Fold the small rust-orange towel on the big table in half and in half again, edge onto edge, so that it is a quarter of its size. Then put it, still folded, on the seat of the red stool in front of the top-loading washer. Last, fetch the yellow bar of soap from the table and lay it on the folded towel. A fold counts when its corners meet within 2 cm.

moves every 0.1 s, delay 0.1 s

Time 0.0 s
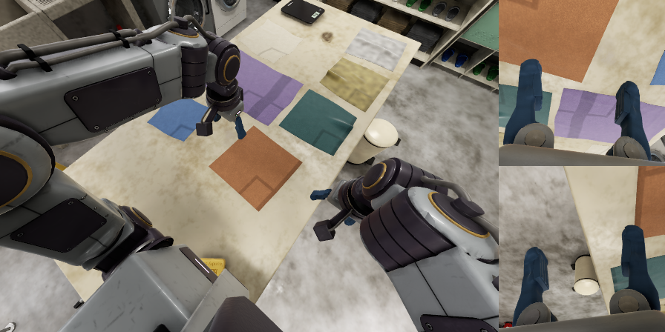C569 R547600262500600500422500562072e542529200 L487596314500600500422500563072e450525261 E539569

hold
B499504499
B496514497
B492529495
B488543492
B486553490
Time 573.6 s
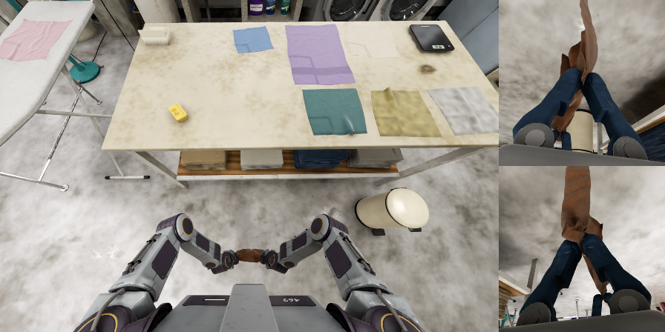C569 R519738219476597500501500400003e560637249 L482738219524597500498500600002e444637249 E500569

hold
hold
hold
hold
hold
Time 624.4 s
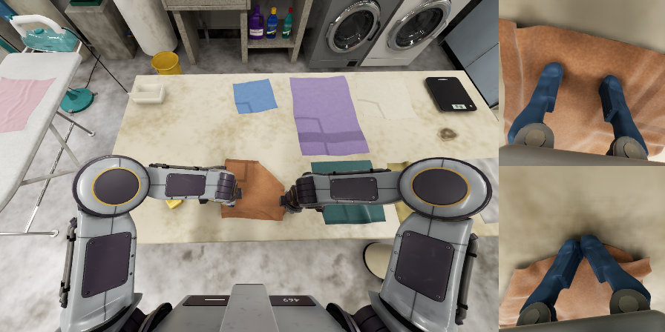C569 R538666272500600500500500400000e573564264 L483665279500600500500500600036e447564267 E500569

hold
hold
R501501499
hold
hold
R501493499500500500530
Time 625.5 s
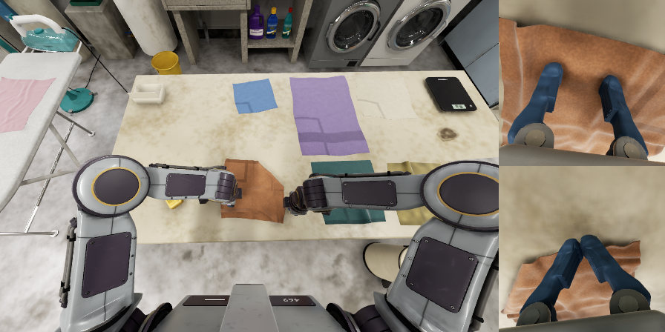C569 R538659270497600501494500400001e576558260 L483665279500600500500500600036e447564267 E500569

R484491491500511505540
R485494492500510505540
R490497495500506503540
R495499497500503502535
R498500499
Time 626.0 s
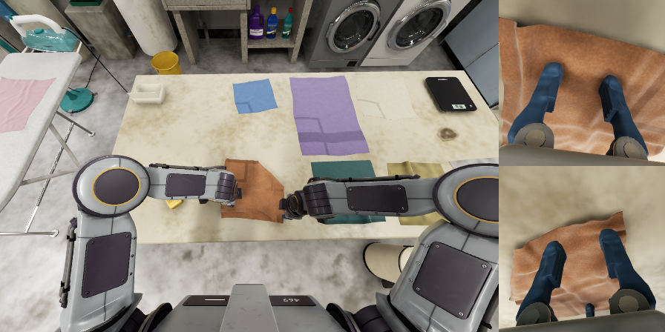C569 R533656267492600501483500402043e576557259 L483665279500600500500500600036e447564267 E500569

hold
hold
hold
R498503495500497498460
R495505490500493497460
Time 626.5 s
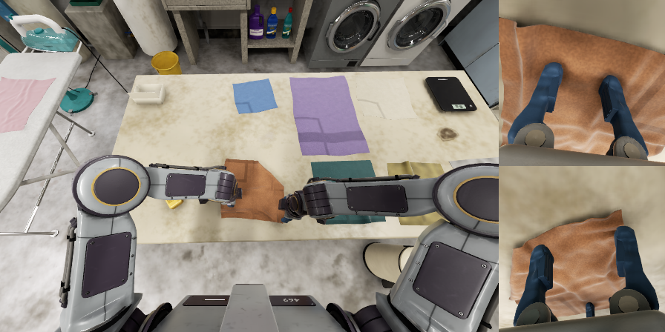C569 R533656267492600501483500401059e576557260 L483665279500600500500500600036e447564267 E500569

R492507485500490495460
R491507483499489495460
R492507484499490495460
R493506486499491496464
R495505491500494497500
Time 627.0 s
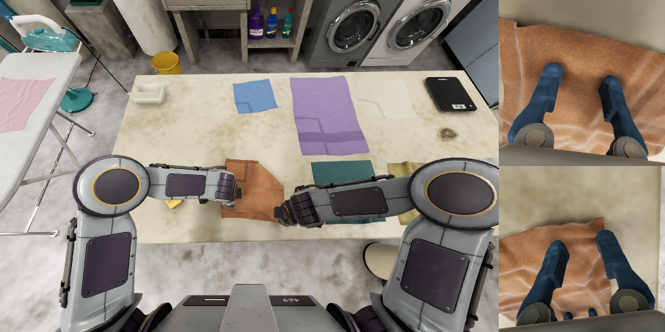C569 R530659261499600500498500400014e567558262 L483665279500600500500500600036e447564267 E500569

hold
hold
R500500499
hold
hold
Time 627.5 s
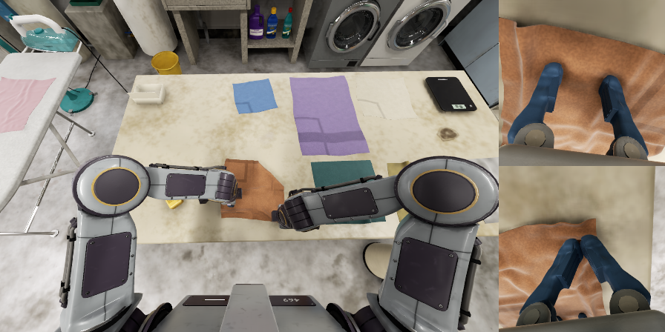C569 R529660260500600500499500400000e565558263 L483665279500600500500500600036e447564267 E500569

R500501500
R500502500
R500504500
R500505500
R500506500
R500506499
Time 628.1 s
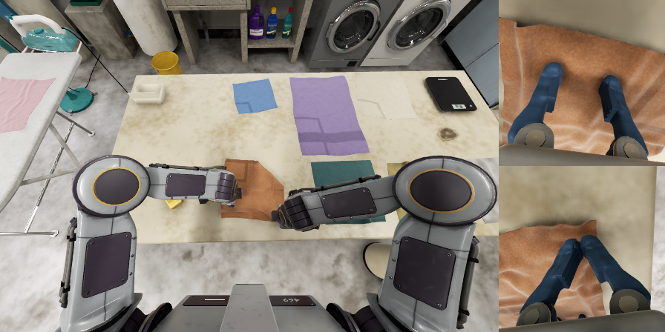C569 R529661260500600500499500400000e564559264 L483665279500600500500500600036e447564267 E500569

R500506499
R500506499
R500506500
R500505500
R500505500
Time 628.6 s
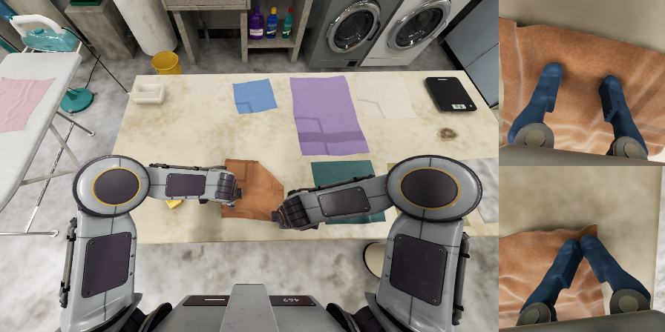C569 R529663260500600500499500400000e564561265 L483665279500600500500500600036e447564267 E500569

R499506499
R499506499
R499506499
R500506500
R500506500
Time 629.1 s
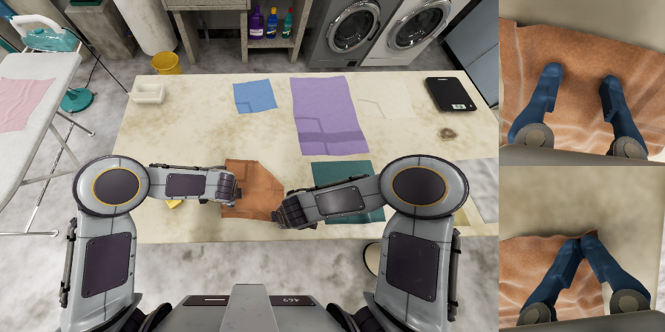C569 R529666260500600500499500400000e563563266 L483665279500600500500500600036e447564267 E500569

R500505500e503507503
R500500499e500500500
hold
hold
hold
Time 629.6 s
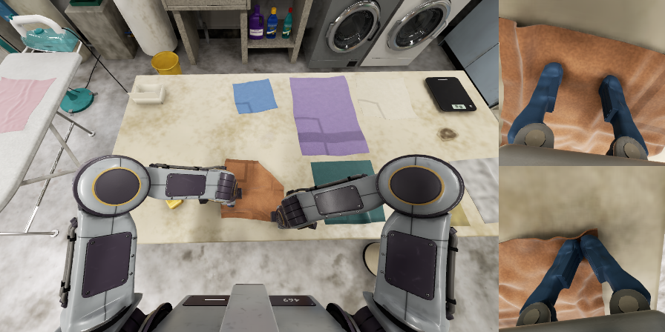C569 R529666260500600500499500400000e563563266 L483666279500600500500500600036e447564267 E500569

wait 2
R500501500
hold
R501501500
R504501498
R508501497
R510501496
R511501496
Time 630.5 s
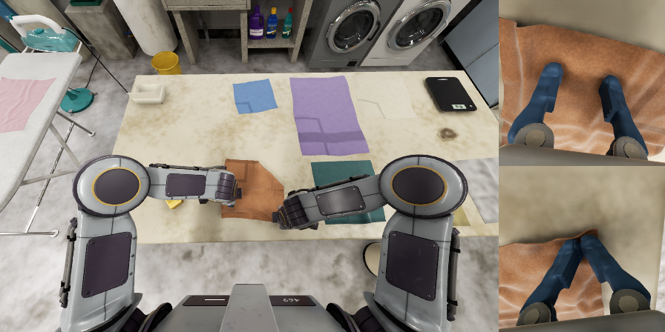C569 R531666259500600500499500400000e565563265 L483666279500600500500500600036e447564267 E500569

R511501496
R511501495
R512502495
R512501495
R512501495
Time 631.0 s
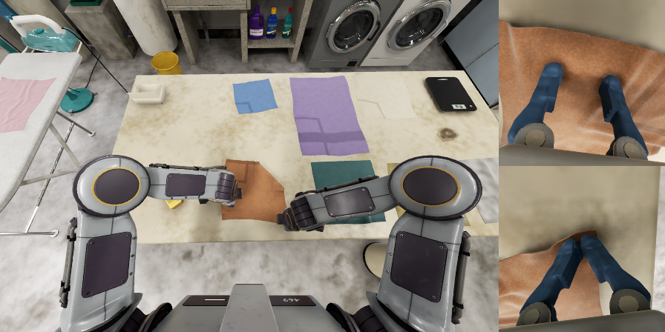C569 R535666258500600500499500400000e568562264 L483666279500600500500500600036e447564267 E500569

R511501496
L499503499
hold
hold
hold
R502494499500500499530 L499495499
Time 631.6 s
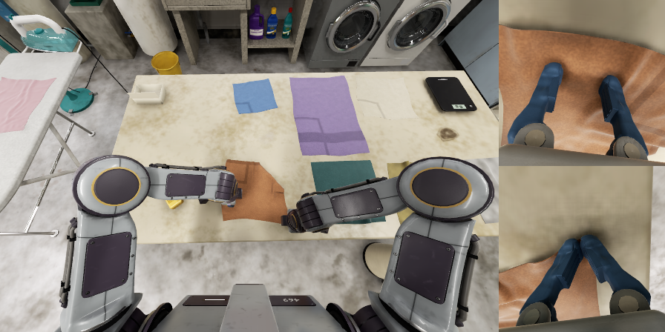C569 R538666257500600500499500400000e570562264 L483666279500600500500500600036e447564267 E500569

R502486499500500499537 L499486497500500500505
R499476503 L496479490
R496471507499499500540 L492476483500500500510
R493472510499499500540 L488481476
R491476511499499500538 L487488472500500501504
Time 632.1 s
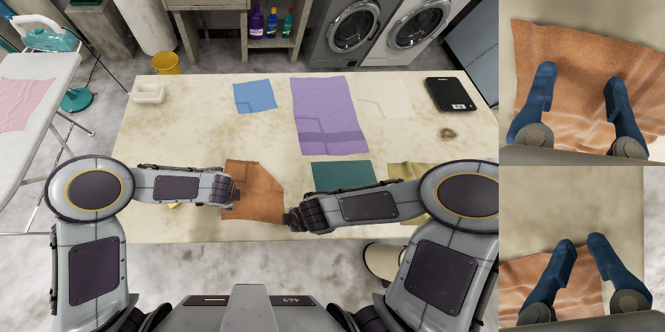C569 R537657258500600500500500400020e572555259 L481658274500600500500500600047e444558264 E500569

R491481511500500500500 L487493473
R493485510 L490496477
R496490506 L493497486
L497499493
R499499501
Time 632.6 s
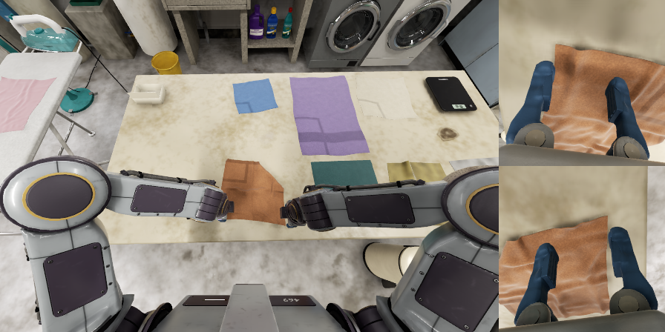C569 R535651262500600500500500400049e571550257 L477656266499600500500500600050e441554262 E500569

hold
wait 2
B497500500
B488499500
R500500499 B475499501
B461498502
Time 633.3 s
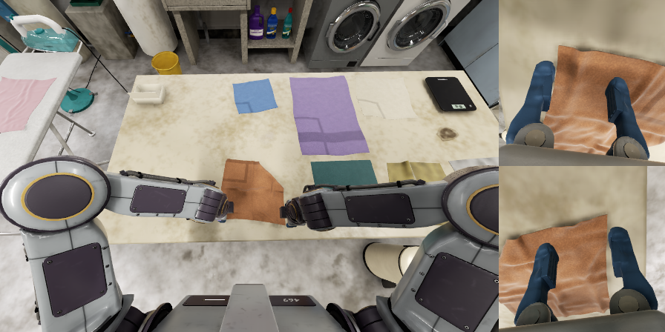C569 R534651262500600500500500400049e571551255 L477656267499600500500500600050e441555260 E500569

B450498502
B441497502
B436497503
B434496503
B436497503
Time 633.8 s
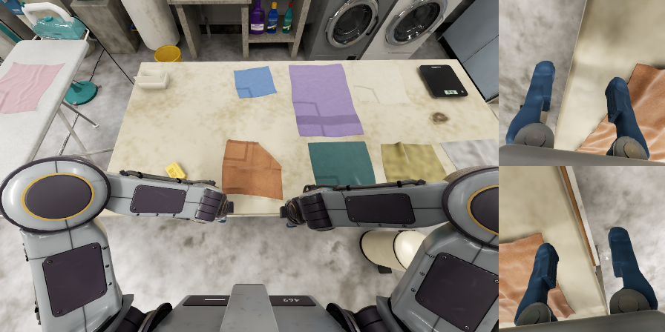C569 R535651262500600500500500400049e571550257 L477656266499600500500500600050e441554262 E500569

B440497502
B447498502
B456498502
B469498501
B482499501
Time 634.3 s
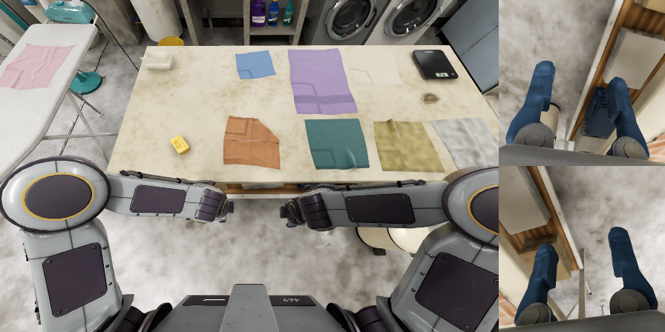C569 R535651262500600500500500400049e571550256 L477656266499600500500500600050e441554261 E500569

hold
hold
hold
hold
hold
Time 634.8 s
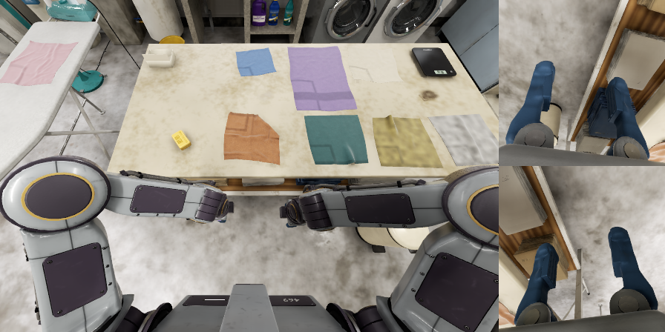C569 R535651262500600500500500400049e571550257 L477656266499600500500500600050e441554262 E500569

hold
hold
R498499514500500500481 L501498514500500500480
R495499528 L501495529
R493498546 L502492548
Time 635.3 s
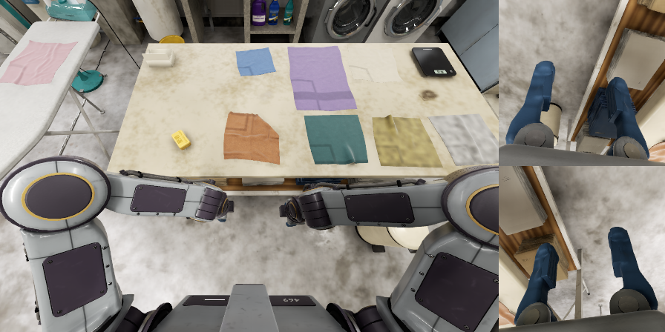C569 R534651265500600500500500400044e571551257 L477656269499600500500500600050e441554262 E500569

R491498556 L502491559
R490498562 L502490565
R490497565 L502490567500500499492
R490498567 L502490569
R491500568501500500486 L502493570501500500488
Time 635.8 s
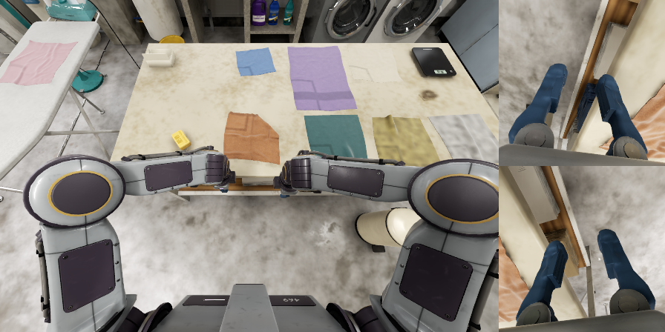C569 R530650290500600499500499400030e563554261 L478652295500600499500501600028e445557264 E500569

R493505568 L502500570501500500500
R495511567501500500478 L501507568501500500484
R498514563 L500513564
R499516557501500500480 L500515558501500500490
R500514549 L500514550502500499500
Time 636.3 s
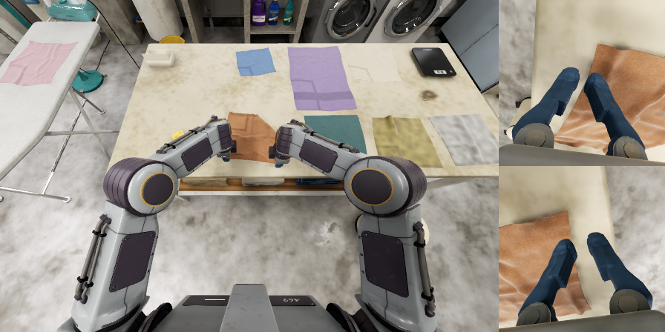C569 R528654316500600499500499400003e549568268 L478654322500600498499502600002e459575268 E500569

R500512539 L502512539
R499508525 L502507524502501500500
Le505536497
R499502504502500500500 L502502504
hold
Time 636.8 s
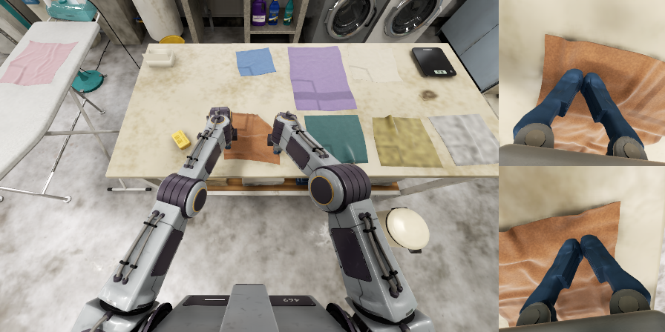C569 R528657326500600499500499400000e542580269 L478657332500600500500500600000e464595268 E500569

R500500501
hold
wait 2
R500505500 L500505499
R500510500 L499510499
R500514499499499500500 L499514499e497505500
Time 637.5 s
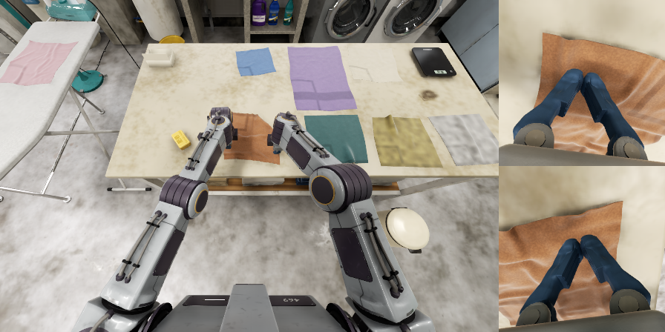C569 R528658327500600500500500400000e543581269 L478658332500600500500500600000e464596268 E500569

R500513499 L498514499
R500509500 L499510500
hold
hold
hold
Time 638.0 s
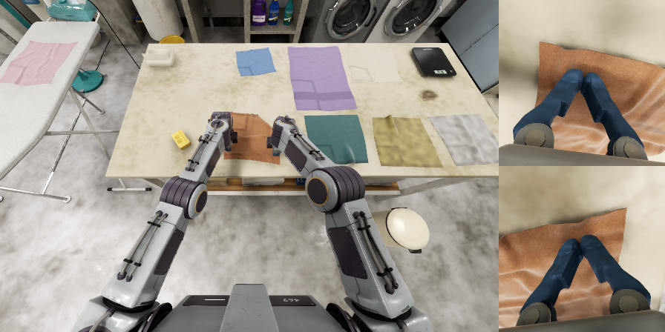C569 R528662326500600499501499400000e542584269 L478662332500600500500500600000e463598268 E500569

hold
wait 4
R500501500 L500501501
R500502500500501500500 L500502501500499500500
R500504500 L500504500
R500505500501501501500 L500504500
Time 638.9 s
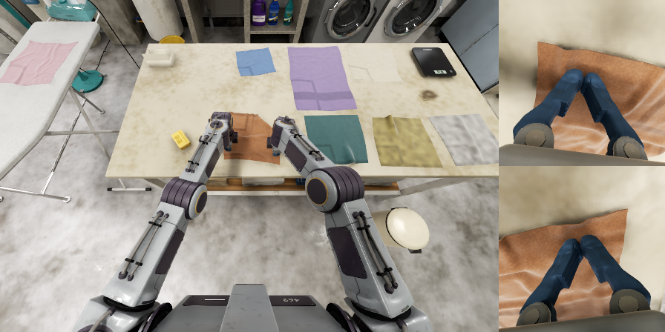C569 R528663327500600500500500400000e542584269 L478663332500600500500500600000e462600267 E500569

R501505500 L500505500
R501505500 L500505500
R500505500 L499505500e494504501
R500505500 L499505500e495501501
R499506500 L499505499e497501502
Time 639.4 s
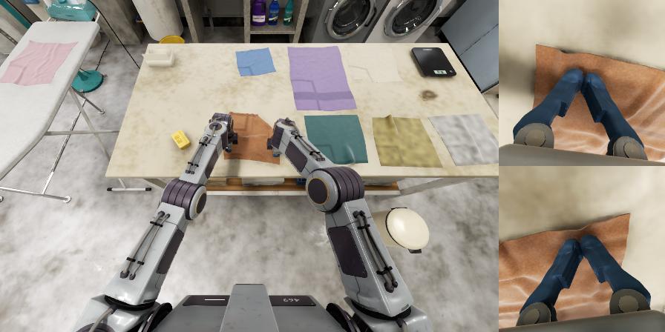C569 R528665326499600500500500400000e543585270 L478665332500600500499500600000e461601268 E500569

R500506500 L500506499e498504500
R500506500 L501505499e499505499
R500506500 Le499505499
R500500500 L500500500
hold
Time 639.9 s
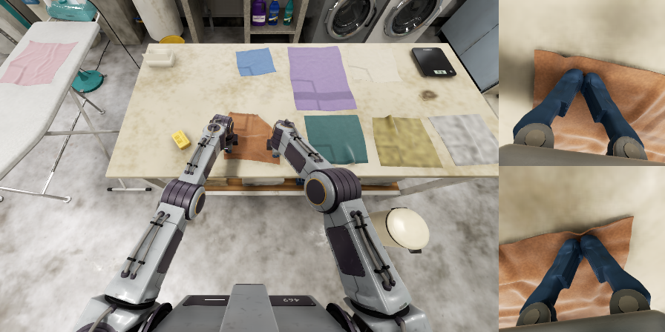C569 R528666327499600500500500400000e542587270 L478666332500600500499500600000e461603267 E500569

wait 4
L500501500
R500501500 L500502499
L500503499
R500502500
hold
R500502497
R500502492500498500500
R500502491
hold
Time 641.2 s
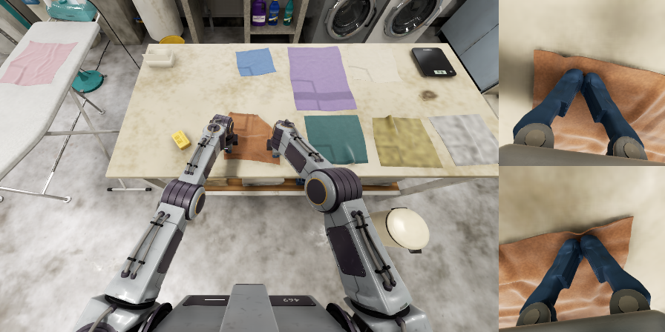C569 R528666326499600501500501400000e543584270 L478666332500600500499500600000e461603267 E500569

hold
hold
hold
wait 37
R500502494500499500500 L498503495e501474505
R499502490500498500500 L497503488
